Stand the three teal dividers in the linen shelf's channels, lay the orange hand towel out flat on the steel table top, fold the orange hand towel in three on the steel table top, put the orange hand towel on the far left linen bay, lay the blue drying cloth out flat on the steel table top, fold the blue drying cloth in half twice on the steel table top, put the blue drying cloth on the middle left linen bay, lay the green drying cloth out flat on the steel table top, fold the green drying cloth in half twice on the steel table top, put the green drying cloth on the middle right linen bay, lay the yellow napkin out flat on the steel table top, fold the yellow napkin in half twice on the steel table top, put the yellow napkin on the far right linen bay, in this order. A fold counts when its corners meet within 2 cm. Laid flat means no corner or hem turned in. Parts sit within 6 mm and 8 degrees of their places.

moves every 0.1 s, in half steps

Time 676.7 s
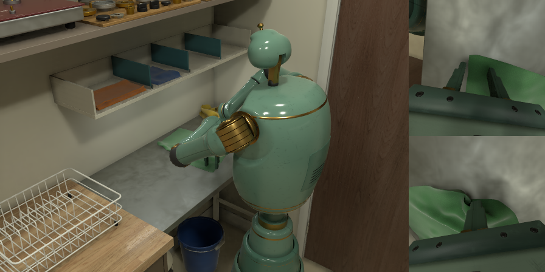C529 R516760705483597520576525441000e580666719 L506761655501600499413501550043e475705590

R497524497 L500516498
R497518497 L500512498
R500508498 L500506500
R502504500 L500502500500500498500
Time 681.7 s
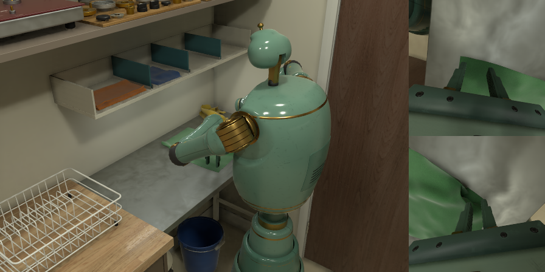C529 R538756703486599508599514501018e604665720 L507758655499600500414499550041e474704590

R500498500499468494505 L506500499500500502503
R500498500499466496500 L506498499
R498498500499466496503 L506498500500502500495
R498498500499468496500 L506498500
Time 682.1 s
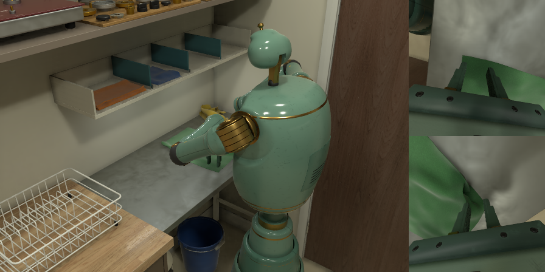C529 R537756703488599503596511526026e603664720 L508758655499600500414499551039e475704591

R498498499499468494503 L506498499500500502500
R498498499499466494500 L506498499
R498498500499466496503 L506498500
R500498500499466496500 L508500500
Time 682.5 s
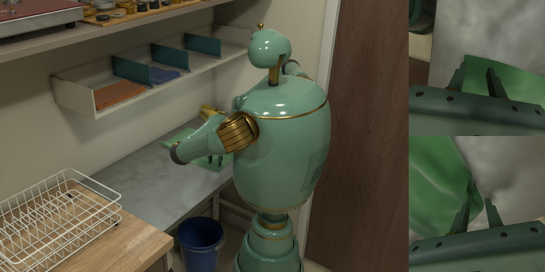C529 R537756703491600500587508549032e602664721 L510758655498600501414498551039e475704591

R500498500499468494503 L508500498500500502503
R498500500499468494500 L508498498
R498500500499468496500 L508498500502500500496
R498498500499470496500 L508498500
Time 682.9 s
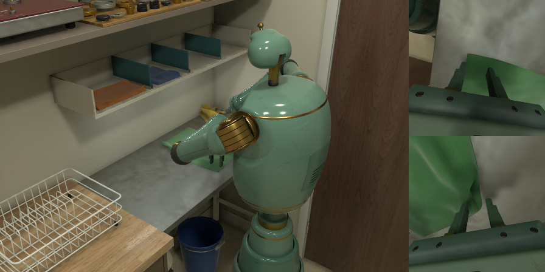C529 R537756703495600497574506567035e600664721 L511758655497600501414497551039e476704592

R498498500499474496503e486492502 L508500500500502502500
R498500500500478498500 L506500500
R500500500500486498500 L504500501
R500500500500494498500
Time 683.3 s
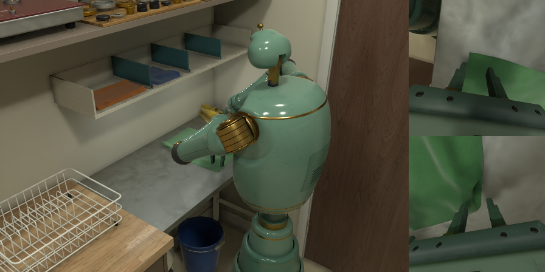C529 R536756704498600496562504578038e598663721 L512758655496600502414496552039e476704593

hold
hold
R500498502502504500493 L502500500
R499500504502510500480 L504504499
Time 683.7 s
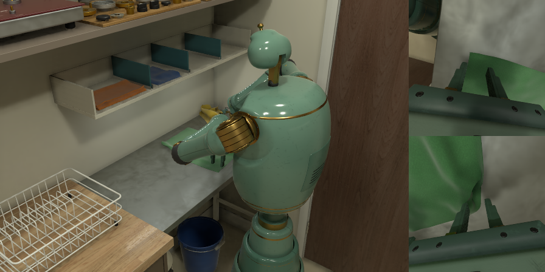C529 R536756704498600497563504578032e597663721 L512758655496600502414496552039e477704593

R497502505501516498500 L505508497500502500500
R498506507503520497482 L505510497
R500508506503524497500 L503512497500502500500
R499512504503526497500 L503514497500502500500
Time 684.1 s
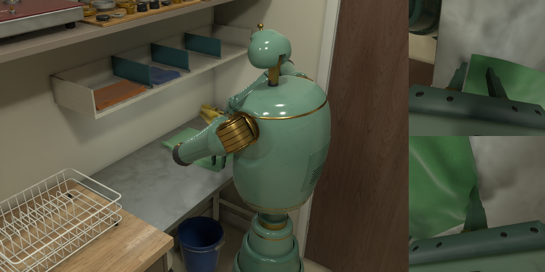C529 R536757706500600499575501566000e595663721 L514761655496600501415496553039e478705592

R500514502501518498500 L501516498500502500500
R500514500502508500500 L500514500
R500512500 L500512500
R500510500 L502508500
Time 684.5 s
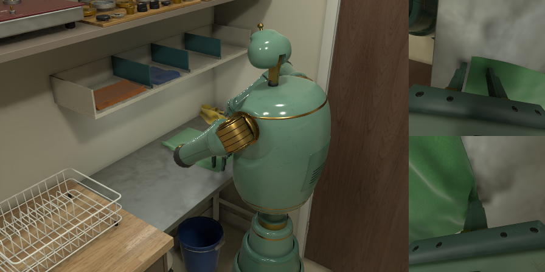C529 R535760706500600500579500561000e593665721 L514763655496600501416496553039e479707592

hold
L500500500
hold
hold
R502504500 L498500500500500500494
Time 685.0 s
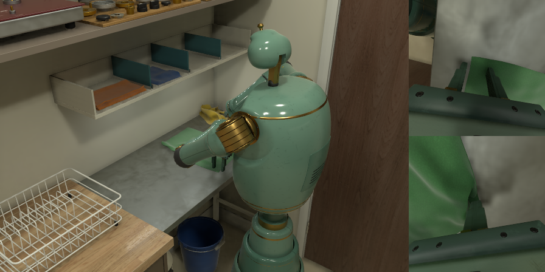C529 R535761706500600500579500561000e593665721 L514764655496600501416496553039e479707592

R502508500 L497500503500500500489
R501508498 L497498503
R500508498 L496498501500500500493
R500508498 L494500501
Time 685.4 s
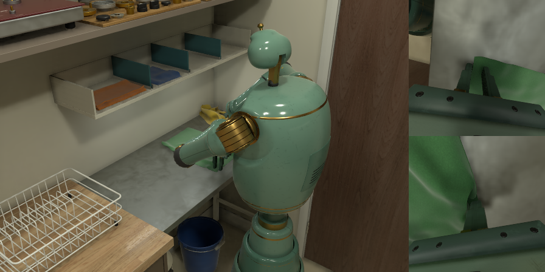C529 R536763706500600500579500561000e593666721 L513764655496600501416496554021e479707592

R502506500 L495500503502500500497
R502504500 L495498503
R502504500 L497498503500500500493
L497498503
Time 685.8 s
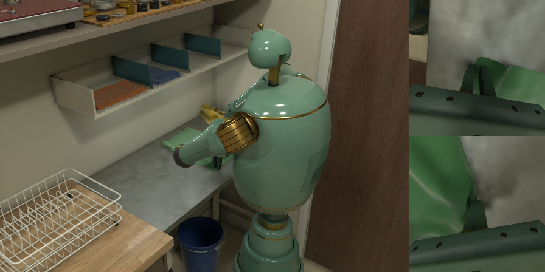C529 R536764706500600500579500561000e593667720 L512764656497600502416496553011e478707592

L497500503500500500497
L495500503
L494502501
L494502501
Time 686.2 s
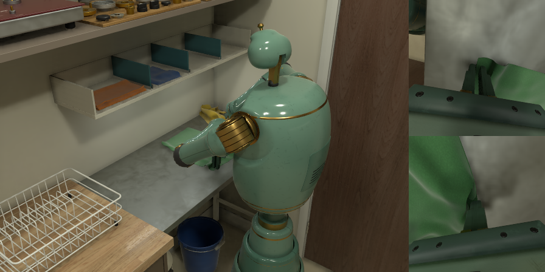C529 R536764706500600500579500561000e593667720 L511763657497600502416496554008e478706592

L494502501
hold
L498502500
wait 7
R502502500500504500500
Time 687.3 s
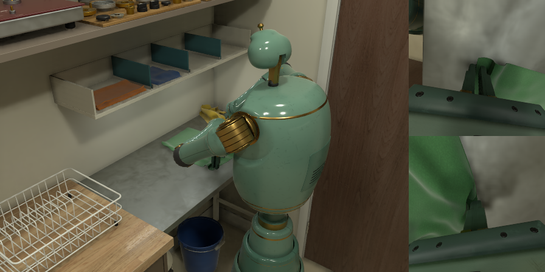C529 R536764706500600500579500561000e593667720 L510763657497600502416496553008e478706592

R504502501500510500500
R507502504500516500500
R510502506500522498500
R512502505500528498500
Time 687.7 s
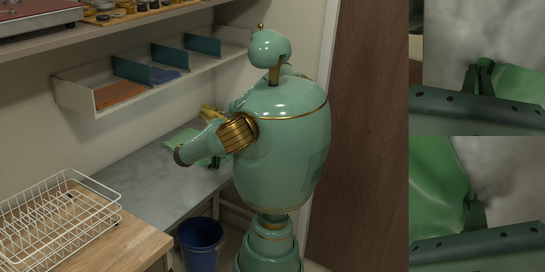C529 R537764706500600500585500552000e594667720 L510763657497600502416496553008e478706592

R512504505500530500500
R514504505500530500500e520510499
R514504507500530500500e518512499
R514504505502530500500e514506498
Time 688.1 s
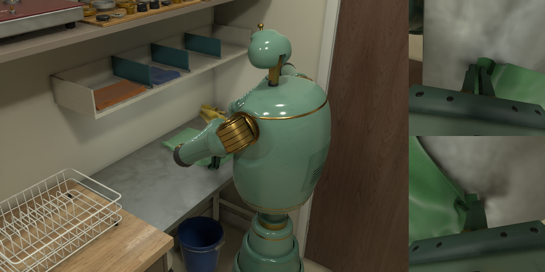C529 R539764707500600499595500532000e597668720 L510763657497600502416496553008e478706592

R512504505501530498500
R511504503500530498500
R513504503500532500500
R515504502500532500500
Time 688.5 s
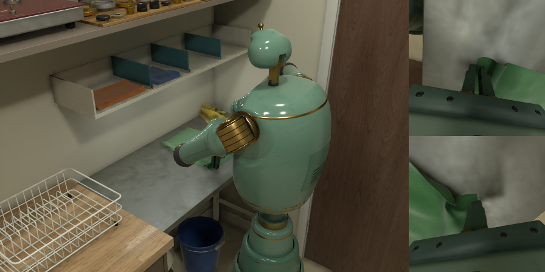C529 R541764708500600500600500510000e600668720 L510764657497600502416496553008e478706592

R515504500500530500500
R515504500500530498500
R515504500500530498500
R515504500500532500500
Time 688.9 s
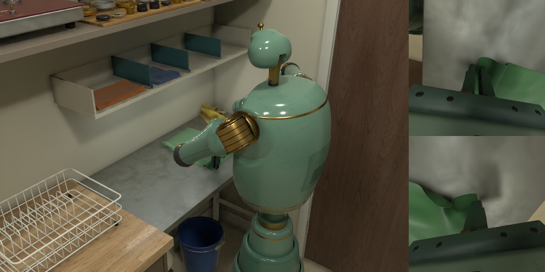C529 R544764708500600500599500487000e602668720 L510764657497600502416496553008e478706592

R516502500500532500500
R516502498500530498500
R514504497500530498500
R514502497501530498500
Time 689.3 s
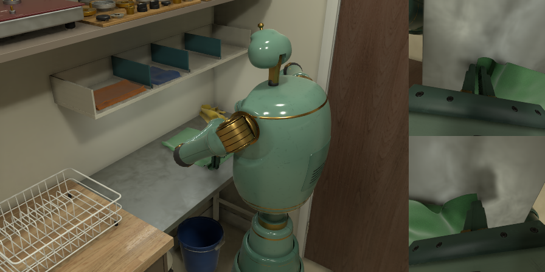C529 R546764708500600499594500465000e605668720 L510764657497600502416496553008e478706592

R515502496502530500500
R515502496500528500500
R513502495500526500500
R509502496500520498500
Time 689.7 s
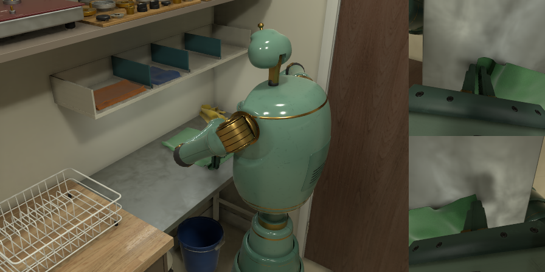C529 R549764707500600500585500447000e608668720 L510764657497600502416496554008e478706592

R508502498500514498500
hold
hold
hold
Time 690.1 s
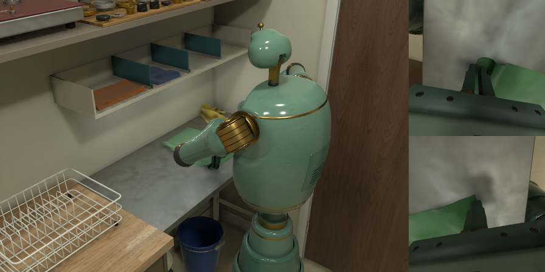C529 R550764707500600500581500442000e608668719 L510763657497600502416496554008e478706592

R502490500500500500514 L501494498498500500513
R500478500502500500540 L503486497498502500532
R488476503502498501500e497486503 L499478502500506498500
R481484505503498503500e488488503 L491476506499508496500
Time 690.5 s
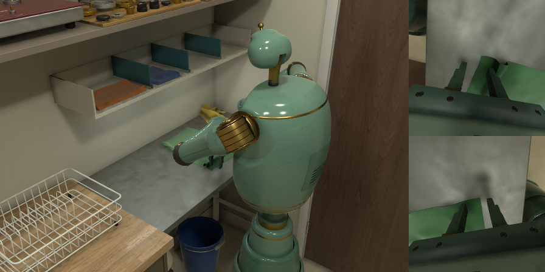C529 R549761707500600500581500442040e608666720 L510761657497600502417497555040e477705592

R483490504 L491484506
hold
R501500498500498500500
hold
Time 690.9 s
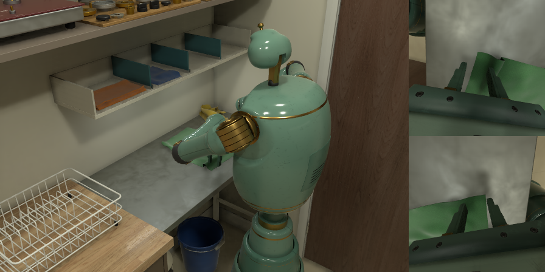C529 R547759708499600501582502443040e607665720 L509759658498600501418498557040e477704593

hold
hold
hold
hold
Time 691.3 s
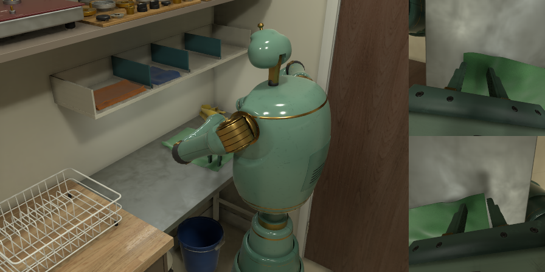C529 R547759707499600501582502443040e607666720 L509759658498600501418498557040e477704593

R500500498 L503502497
R497502495500502500500 L507504496
R496506491 L509506496500498500500
R495508489500502500500 L511508495500496500500
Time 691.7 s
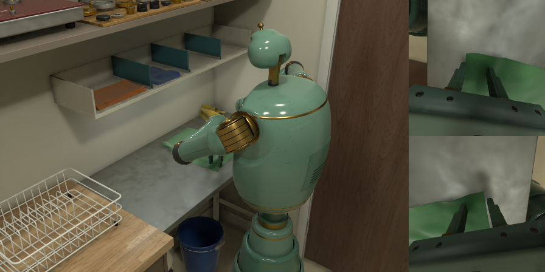C529 R546760706499600501582502442040e606666720 L511760658498600501417498556040e477704593

R496510491 L513510495500496500500
R496512493500502500500 L512512497e510514499
R499512494500502500500 L506512499500498500500
R501510498500502500500 L500512498
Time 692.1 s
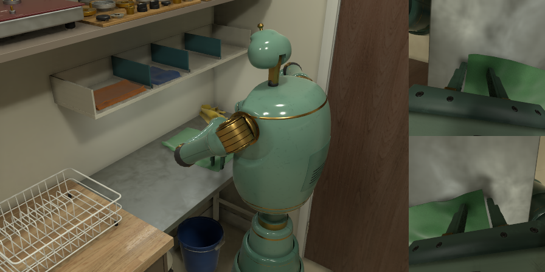C529 R546763705499600501581502441040e604668720 L512762657498600501416498555040e479706593

R502508500 L500510498
R502506500 L500508498
hold
R500502500
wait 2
L500504500
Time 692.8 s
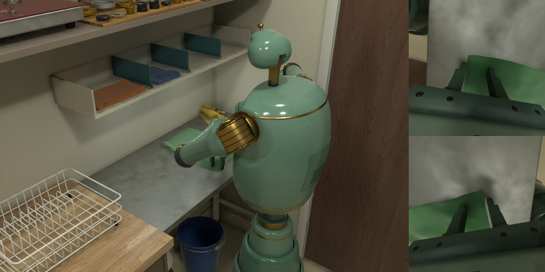C529 R546764705499600501580502441040e604668720 L512764657498600501416498554040e479707592

R500502500500500500495 L500504500500500500493
R499502502 L498504500
R497502503500500500492 L497504503500500502496
R495502503 L495504503
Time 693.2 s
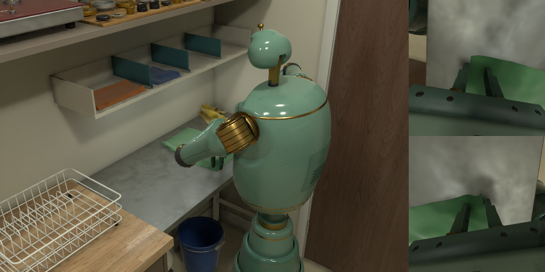C529 R545764705498600502580502441030e604668720 L512764657498600501416498555029e480707592

R495502503500500500493 L495502503500500502494
R495502503 L495504503
R497502503500500500496 L493504504500500502495
R495502503 L492504502
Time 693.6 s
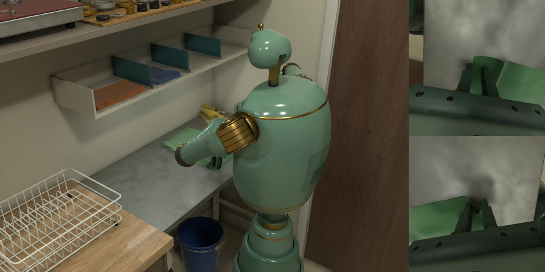C529 R544764706498600502580503441019e603668720 L511764658498600501416497555019e480707593

R495502503500500502494 L492502502500500502495
R495502503 L491502504
R497502503500500500497 L493502504500500502495
R495502503500500502500 L495502503
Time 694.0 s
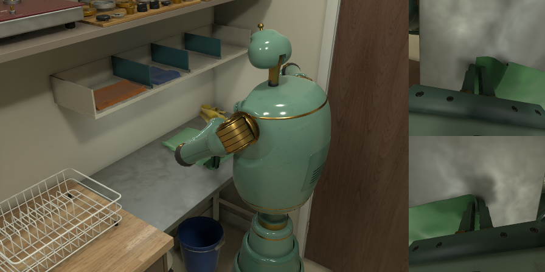C529 R543764707497600502580503441010e603668720 L510764659497600501416497555009e480706593

R495502503500500502495 L492502502502500501495
R495502503500500502495 L493502504502500501495
R495502503 L493500504
L495500503500498502500
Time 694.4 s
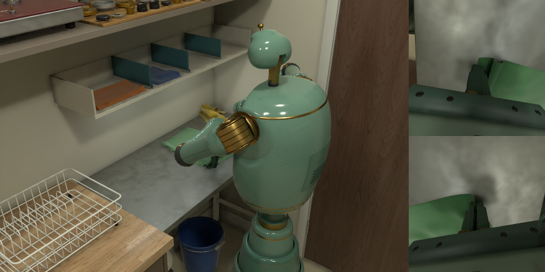C529 R542764707496600503580505441003e602668720 L509764659496600502416495555000e479706593

hold
R498502500
hold
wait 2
L502490500500500498518
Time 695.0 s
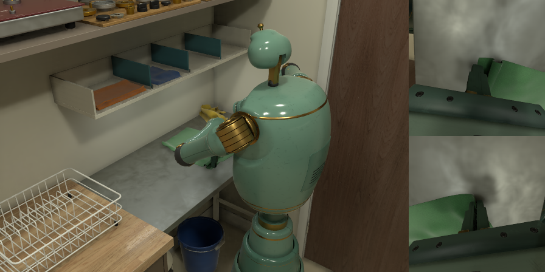C529 R542764708496600503580505441003e602668720 L508764660495600503416495554000e479706593

L505480497497502497540
L513478495497502497540
L518482491497500497519
L513490493
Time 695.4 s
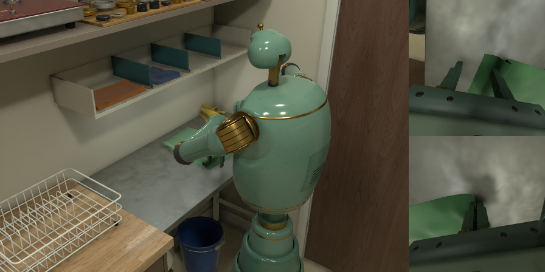C529 R542764708496600503580505441003e602668720 L510760659498600501416497555056e478705594

L503496497
hold
hold
hold
hold
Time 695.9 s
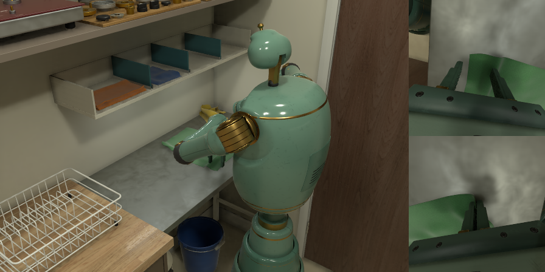C529 R542764708496600503580505441003e602668720 L511759658498600500416498554056e478704594

L500502500500498500500
L498506500500494498500
L498510500500490498500
L498512500500490498500
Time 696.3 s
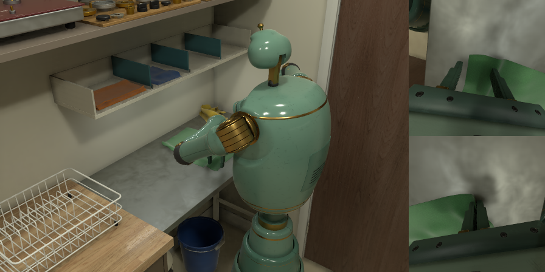C529 R542764708496600503580505441003e602668720 L511761658499600500413499550056e479705594

L498514500500494498500
L500516500
L500512500
L500508500
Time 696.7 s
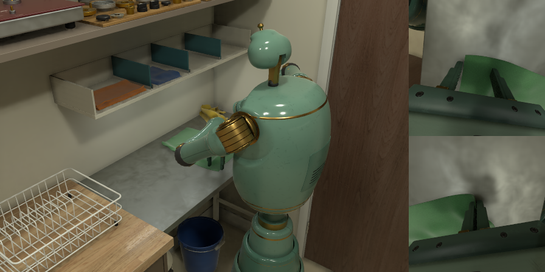C529 R542764708496600503580505441003e602668720 L511764658500600500413500549056e480706593

hold
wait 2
L498502500500500500494
L496502501500500500490
L497502503
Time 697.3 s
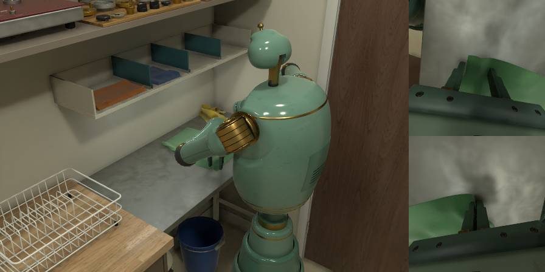C529 R542764708496600503580505441003e602668720 L510764659499600500413499549046e480706593

L497502503500500498494
L494502501
L492502502500500500495
L493502504
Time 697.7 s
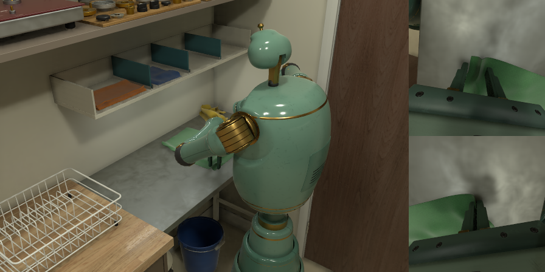C529 R542764708496600503580505441003e602668720 L509764659499600500413499549034e480706593

L495502503
hold
hold
hold
L496502501500498500494
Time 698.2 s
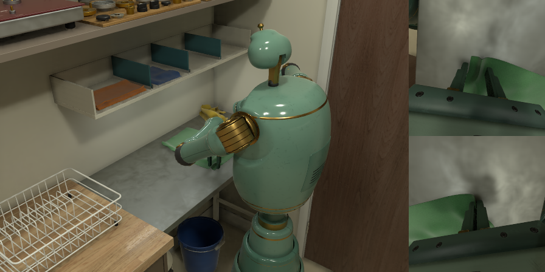C529 R542764708496600503580505441003e602668720 L509764660500600500413499549034e480706594

L494502501500498500490
L494502501500500500500
L494502501500500500491
L492502502
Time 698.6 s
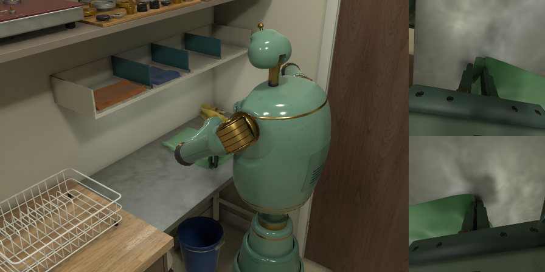C529 R542764708496600503580505441003e602668720 L508764660499600500412499548016e479706594

L492500502500500500494
L490500502
L493500504500500500493
L495502503
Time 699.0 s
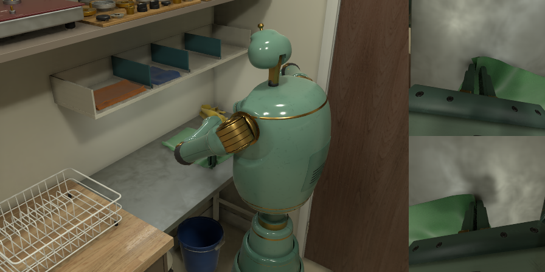C529 R542764708496600503580505441003e602668720 L506763661500600501412499548010e479705594

L494506501498500500495
L494506501498500500495
L496504501
hold
